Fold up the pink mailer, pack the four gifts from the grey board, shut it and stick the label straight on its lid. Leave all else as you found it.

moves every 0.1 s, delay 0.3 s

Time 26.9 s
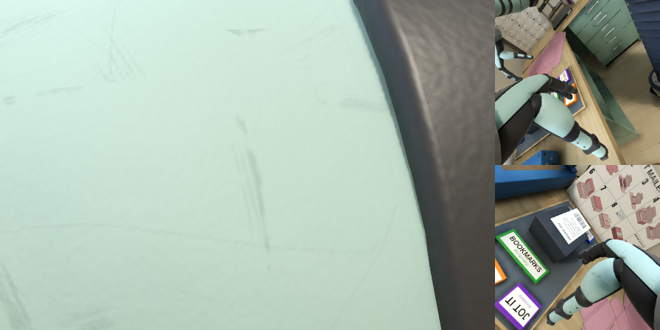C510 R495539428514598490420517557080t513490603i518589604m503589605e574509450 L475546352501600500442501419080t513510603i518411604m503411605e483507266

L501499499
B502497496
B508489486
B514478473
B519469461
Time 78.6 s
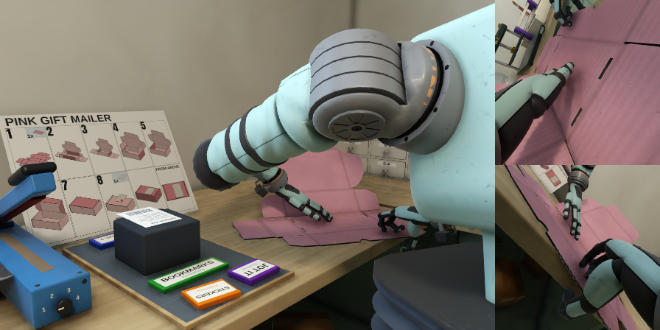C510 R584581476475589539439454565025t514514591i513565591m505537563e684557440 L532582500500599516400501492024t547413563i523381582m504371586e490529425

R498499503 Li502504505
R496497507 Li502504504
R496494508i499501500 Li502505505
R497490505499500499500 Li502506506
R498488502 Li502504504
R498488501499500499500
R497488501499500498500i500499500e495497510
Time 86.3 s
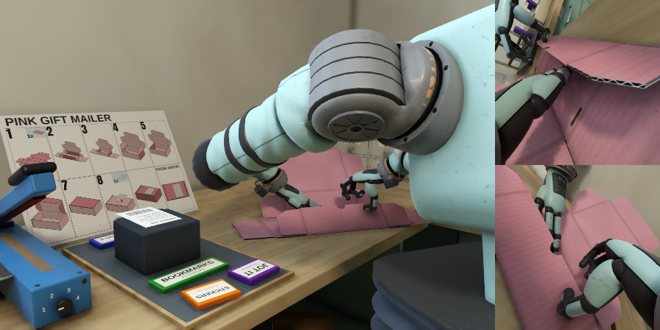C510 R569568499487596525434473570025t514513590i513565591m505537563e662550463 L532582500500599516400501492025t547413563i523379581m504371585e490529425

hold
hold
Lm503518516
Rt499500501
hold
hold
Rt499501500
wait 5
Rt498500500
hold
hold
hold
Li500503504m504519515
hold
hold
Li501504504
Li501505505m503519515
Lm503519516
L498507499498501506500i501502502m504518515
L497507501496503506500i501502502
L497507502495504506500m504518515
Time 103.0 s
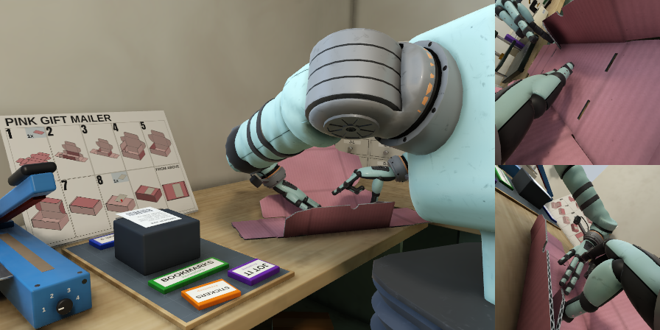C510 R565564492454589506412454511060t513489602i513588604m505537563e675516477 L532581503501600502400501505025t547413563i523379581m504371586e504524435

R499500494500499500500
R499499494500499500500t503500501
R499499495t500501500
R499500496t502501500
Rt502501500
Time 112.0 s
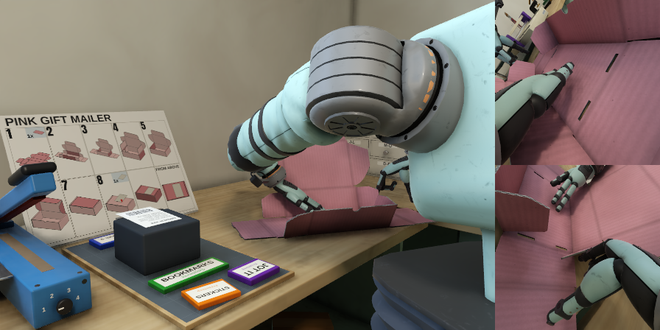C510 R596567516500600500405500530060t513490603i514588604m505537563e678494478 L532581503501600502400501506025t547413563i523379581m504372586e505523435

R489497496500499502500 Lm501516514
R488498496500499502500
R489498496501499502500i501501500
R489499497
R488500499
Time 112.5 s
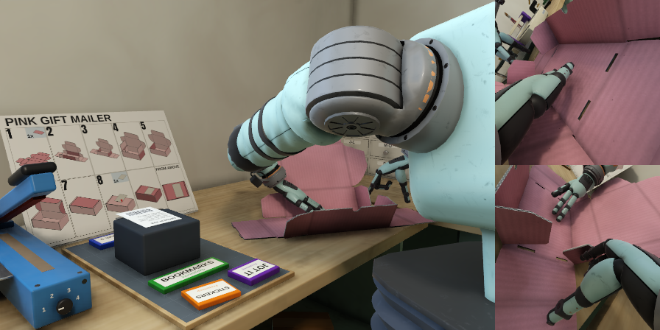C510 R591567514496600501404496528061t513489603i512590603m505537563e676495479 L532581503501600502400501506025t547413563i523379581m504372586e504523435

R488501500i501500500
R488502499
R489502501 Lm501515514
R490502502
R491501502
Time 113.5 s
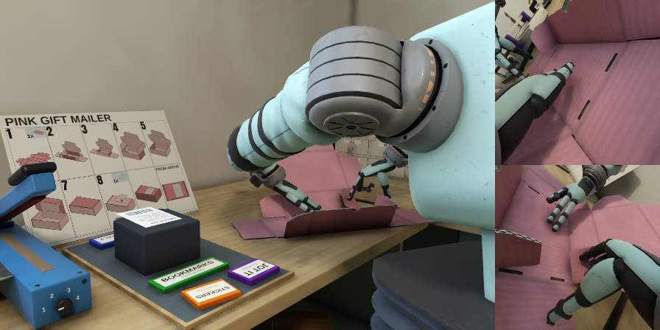C510 R580569515495600501404495527061t513489603i513589604m505537563e667498483 L532581503501600502400500506025t547413563i523379581m504371586e504523435

hold
Ri500501499
R500498499
R501492499499500499500
R502484498499500498500
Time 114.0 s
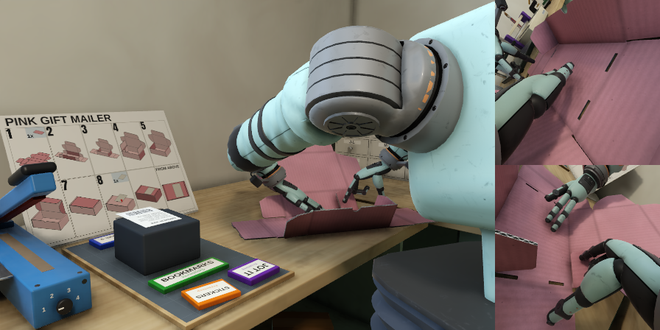C510 R579570515495600502404495527061t513489603i513589604m505537563e665499483 L532581503501600502400500506025t547413563i523379581m504371586e504523435

R503481497500500498500i499499500
R504481495499500498500i499497501e502485500
R501480492498503498500i499495501
R499479490498507499500i500495502
R499478489498509499500i500501501 L499505498
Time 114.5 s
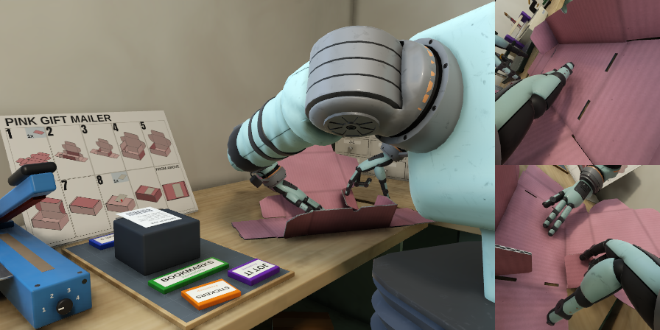C510 R580563514497600501404497527060t513489603i513588603m505537563e667493483 L532581503500600502400500506025t547413563i523379581m504371586e504524435

R501480488497509499500i500504500
R501488492498505500500
R500496498
hold
hold
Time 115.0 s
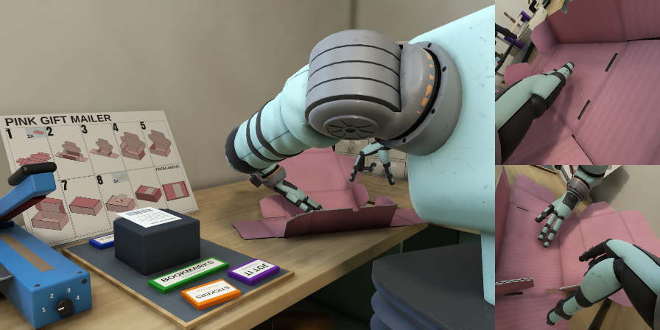C510 R580553509499600497408500540060t513489603i512589604m505537563e669485481 L532581503500600502400500506025t547413563i523379581m503371585e503524435

hold
R499499493499506502500
R499500487499513504500
R499500485499515505500
R499500485499514505500 Lm501515514
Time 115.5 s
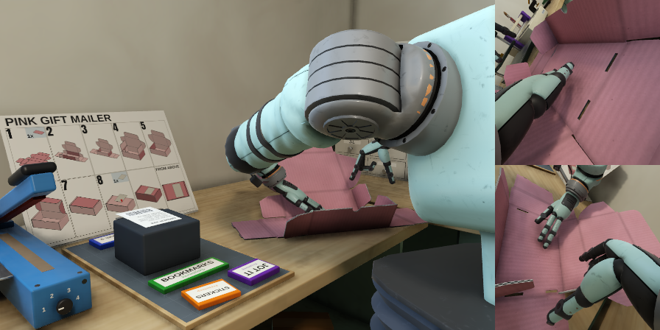C510 R580553508497600496410499544060t513489603i512588604m505537563e669485481 L532581503500600502400500506025t547413563i523379581m504371585e503524435

R500500485499515505500
R500499485499515505500
R499499485499515505500
R498499485499515505500 Lm501516514
R498500485499514505500
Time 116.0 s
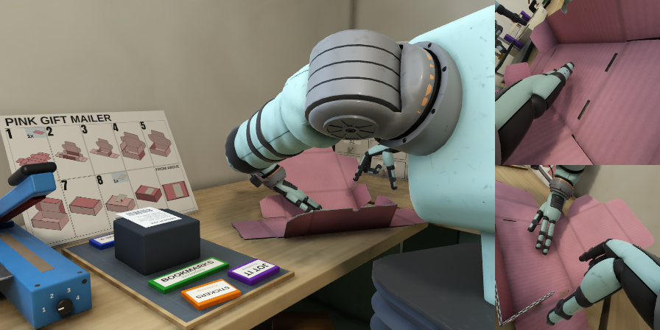C510 R580553500487599497427492567060t513489603i512588604m505537563e673488480 L532581503500600502400500506025t547413563i523379581m504371585e503524435

R499500485499514505500
R500500486498515505500
R500500486498515504500
R499499485499515504500
R499499486499514504500e489507504
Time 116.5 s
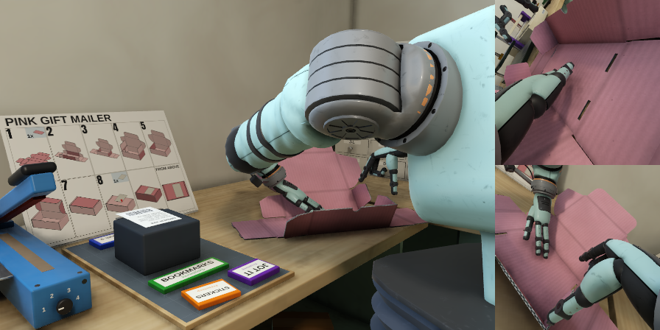C510 R579553492477597500450488585060t513489603i512588604m505537563e673494481 L532581503500600502400500506025t547413563i523379581m504371586e503524435

R499500492500508503500e492503503
R499500497e496501501
Re499501501
L499506498
hold
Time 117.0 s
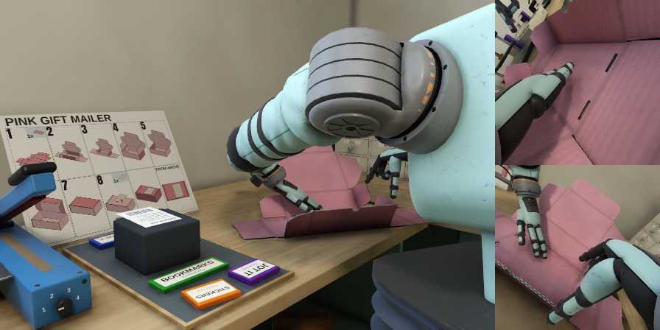C510 R579554487471596504467486593060t513489603i512588604m505537563e669497482 L532581503500600502400500506025t547413563i523379581m503371585e504524435

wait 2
Ri501501500
Ri502501500m499500510
Ri503501500m499508527
Ri504501500m498532540
Rm499551533
Rm499546517
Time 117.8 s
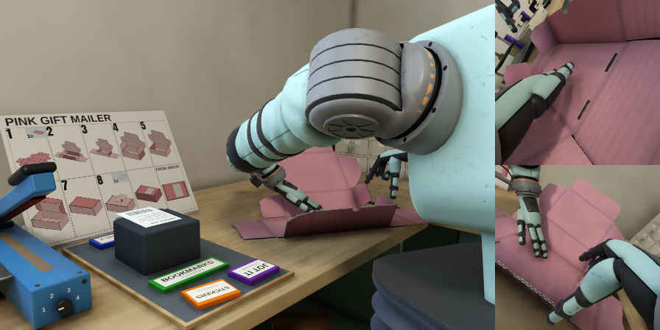C510 R579554487471596504467486593060t513489603i514588604m505536568e669496482 L532581503500600502400500506025t547413563i523379581m504371585e504524435

Ri501500500m500524503
Rm500510499
hold
R499502499500501500500t500505501i500495501m500496500
R498507498t500511501i500490501m500489500
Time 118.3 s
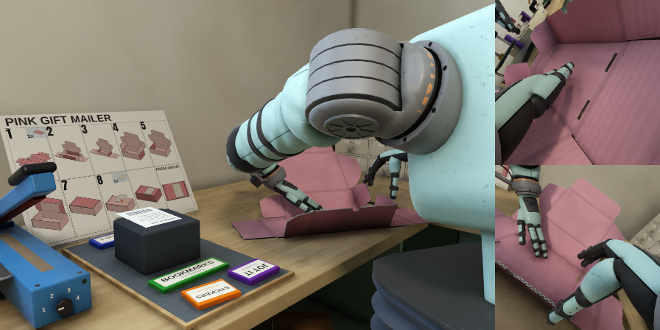C510 R579554487471596504467486593080t513489603i517589604m503586606e669496482 L532581503500600502400500506025t547413563i523379581m504371585e504524435

R497510498500502500500t500512501i500488501m500489500
R496511498500503500500t500512500i500492499m500489499
R496511498t500505500i500494499m500495500
R496511498500502500500t500504500i500498499m500496500
R497511498t500504500i500499500
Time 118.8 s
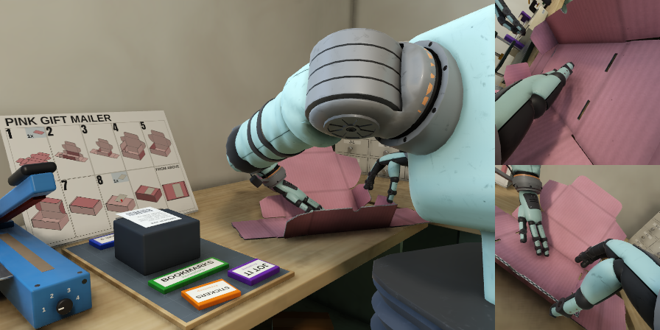C510 R578557486471596505470486594065t513500605i517577606m504578605e666501483 L532581503500600502400500506025t547413563i523379581m504371585e504524435

R498511499500501500500t500509500i500497500m500497500
R499510500t500501500i500499500m500499500 Lm502516515
R499509501t500498500
R499507501m500501500
Lm501515514
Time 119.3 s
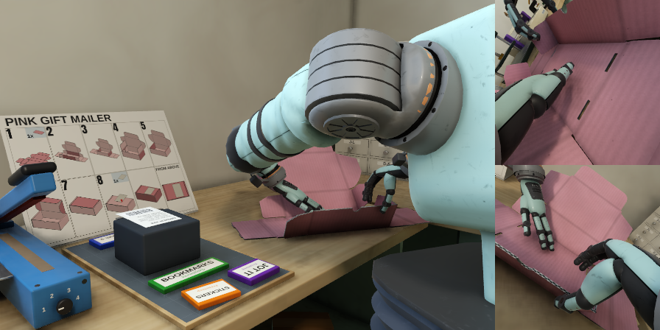C510 R576564486471596506472486595051t513509605i517572605m504572605e664506483 L532581503500600502400500506025t547413563i523379581m504371585e504524435

hold
hold
hold
Rt500503500i500497500m500497500 Lm501514513
Rt500505500i500495500m500495500
Ri500495500m500495500
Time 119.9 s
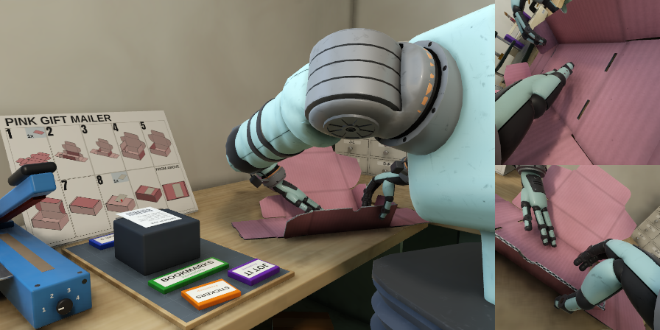C510 R576567486471596506472486595054t513506605i517572605m504573605e664508483 L531581503500600502400500506025t547413563i523379581m504370585e504524435

Rt500505500i500495500m500495500 Lm502515514
Rt500504500i500495500m500495500
Rt500504500i500495500m500495500
Rt500504500i500495500m500495500
Rt500504500i500495500m500495500 Lm501516514
Rt500504500i500495500m500495500
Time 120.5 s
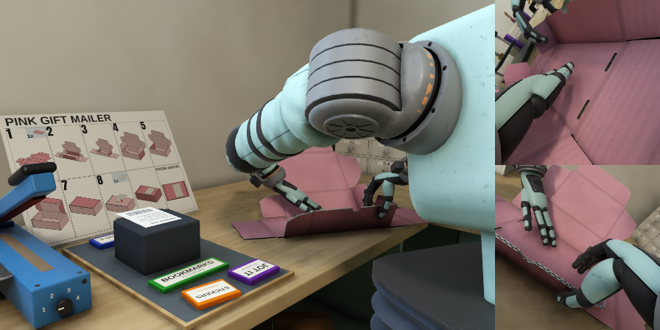C510 R576567486471596506472486595039t513513605i517564605m504565605e664508483 L531582503500600502400500506025t547413563i523379581m504370585e504524435

Rt500504500i500495500m500495500
Rt500504500i500495500m500495500 Lm501517514
R499499499t500505500i500495500m500495500
Rt500505500i500495500m500495500
Rt500505500i501495500m500495500 Lm501517514
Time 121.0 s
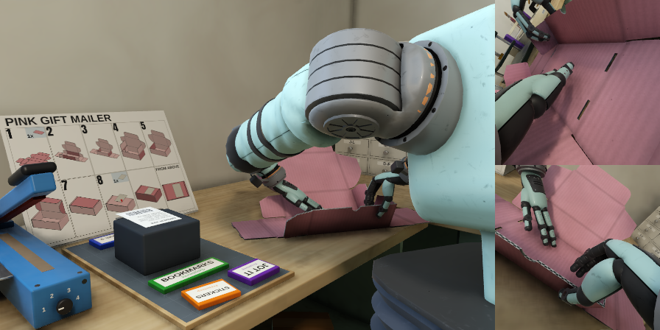C510 R576567486471596506472486595027t513518605i517557605m504557605e664508483 L532581503500600502400500506025t547413563i523379581m504371585e504524435

R500499500t500505500i501495500m500495500
Rt500505500i500495500m500495500
Rt499500500i500495500m500495500 Lm501516514
Ri500495500m500495500
Ri500495500m500494500
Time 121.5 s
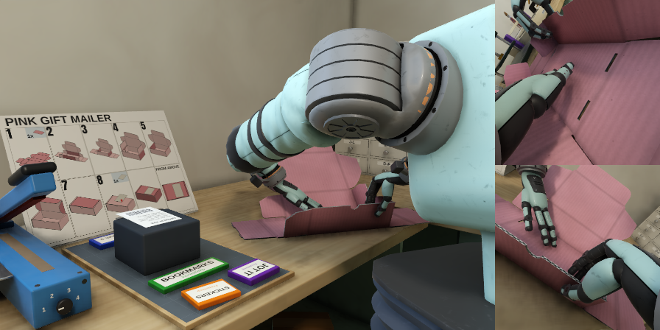C510 R576567486471596506472486595013t513524605i518550605m504550606e663508483 L532581503500600502400500506025t547413563i523379581m504372585e504524435

Rt500499500i500495500m500494500
Rt501511498i499495498m500498499 Lm501516515
Rt500504500i500497500m500498500
Rt500505500m500499500 Lm502517515
Rt501510497i500493498m500496498 Lm502518516
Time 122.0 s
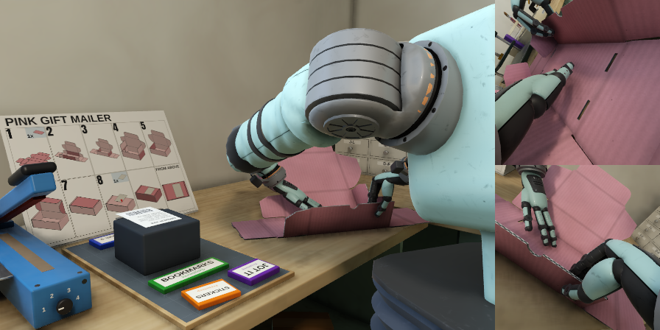C510 R576567486471596506472486595006t513524605i518543605m504542606e663508483 L532581503500600502400500506025t547413563i523379581m504371585e504524435

Rt503522491i498485493m500492496
Rt504529485i497481489m501490494
hold
Rt504529485i497480488m502489494
Ri497480489 Lm501518515
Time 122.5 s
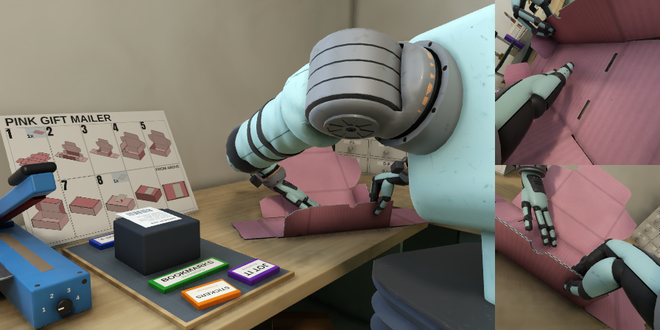C510 R576567486471596506472486595000t513530604i518539605m502540605e663508483 L532581503500600502400500506025t547413563i523379581m504371585e504524435

hold
Rm502489494
hold
R499501501
R499504502 Lm501517515
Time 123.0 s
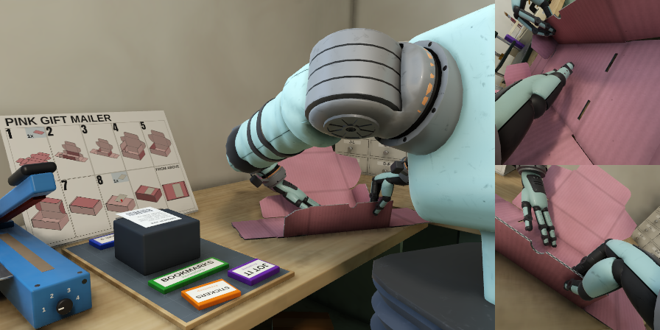C510 R576567486471596506472486595000t513530604i518539605m503540605e663508483 L532581503501600502400500506025t547413563i523379581m504371586e504524435

R500505502
hold
hold
R500504501 L499506499
hold
Rt503529486 Lm503517515
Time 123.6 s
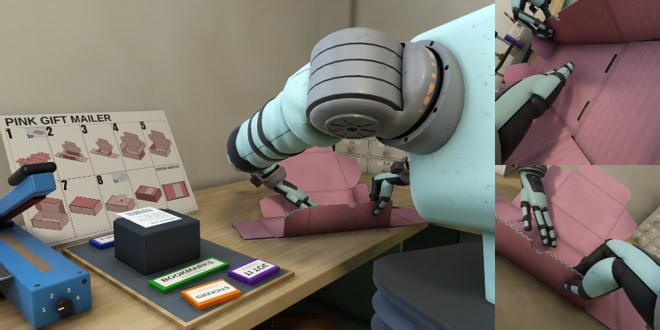C510 R576567487471596506472486595000t513530604i518539604m503539605e664508483 L532581502500600502400500505025t547413563i523379581m503371586e504524435

R500503500
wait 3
Lm503517514
hold
hold
L499500499
L500494500
Rt502529485m502489493 L500490500
L499488499m501512510
L499491499m500509507
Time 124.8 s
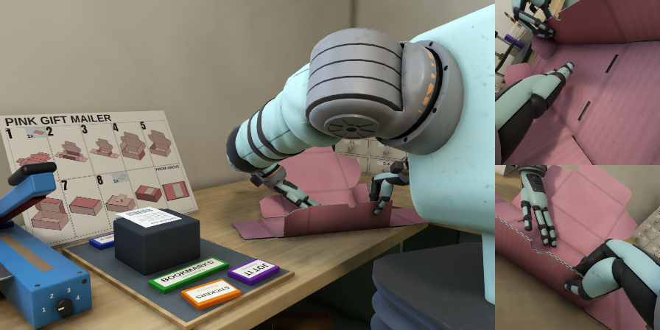C510 R576567487471596506472486595000t513530604i518539604m503539605e664508483 L532580503500600501400499506024t547413563i523379581m504374589e503523436

R500503500 Lm499500501
Lm498490491
Lm498486488
L500498498500499500500m498488488
L498491495500494498500m499493493
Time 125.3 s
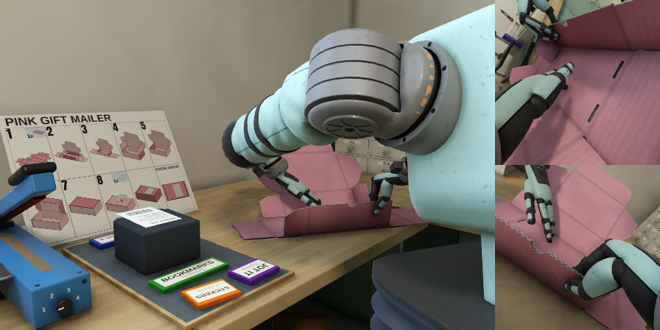C510 R576567487471596506472486595000t513530604i518539604m504539605e664508483 L532576503496600501400496506018t547413563i523379581m506386599e502521435

L497483491501489495500
L497479489501487494500m500498499
L497479489501487494500
L497480490501487494500
L497480490500487494500m500500499
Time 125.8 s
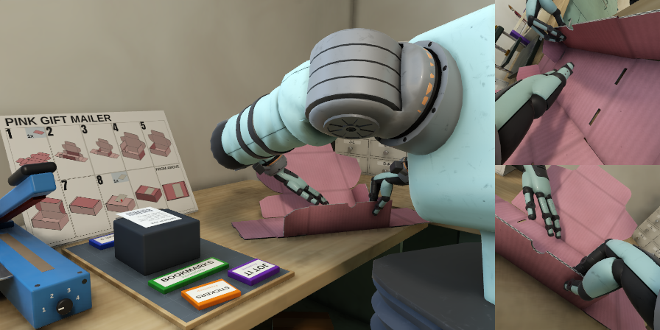C510 R576567487471596505472486595000t513530604i518539604m504539605e664508483 L531572500500600502400500494025t547413563i523379581m503372586e492522429

R500504500 L497480489500486494500m500501500
L497481489501486494500
L497487489502486495500m500501500e481497479
L498494488503485496500m500501500
L499496487504484497500m500501500
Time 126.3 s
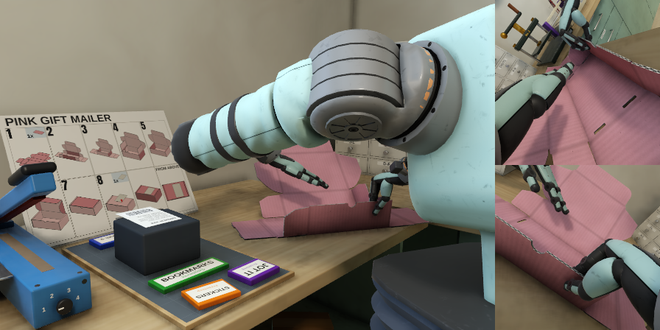C510 R576567487471596506472486595000t513530604i517539604m504539605e664508483 L530561495509599505406511468024t547413563i523379581m503373588e478521418

L500497487504484497500m500496495
L501497487504484497500
L502496487503484497500
L502496487503485497500
R500503500 L501496486504485498500
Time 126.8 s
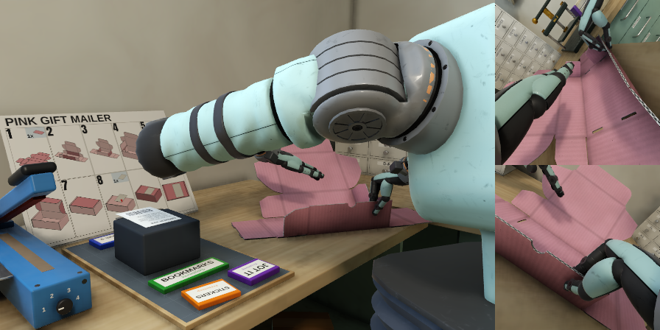C510 R576567487471596506472486595000t513530604i517539604m504539605e664508483 L529557488513598516421520442023t547413563i523379581m504376591e469521405

L501496487504484498500
L502495488504484497500m500501500
L502496488504484497500m500498497
L501497488504484498500m500497496
L501497488504484498500
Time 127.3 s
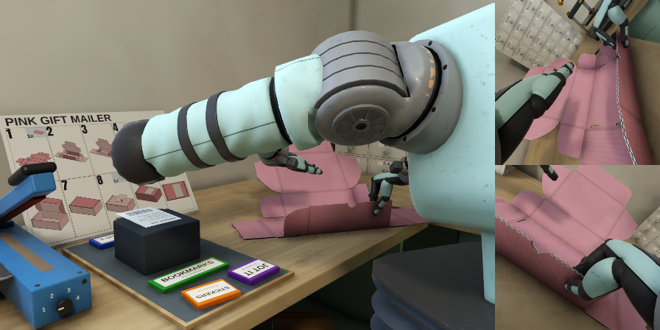C510 R575567487471596506472486595000t513530604i517539604m504539605e664508483 L530555482511596527443528423024t547413563i523379581m504374589e465523395

L501496488504483497500
L501495487504483497500
L500496487503485498500m500501500
L500497492502491499500m500497496
Lm500497496
